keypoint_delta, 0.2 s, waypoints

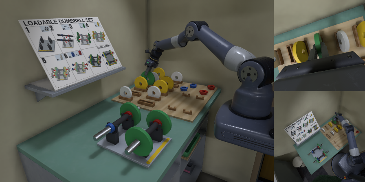R 61 401 1355, -37 90 25, 57 0 82, 15. Base. Camera 517, -1 37 93, 100 3 0

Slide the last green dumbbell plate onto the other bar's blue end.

R511461499507498514489498490 B500500500
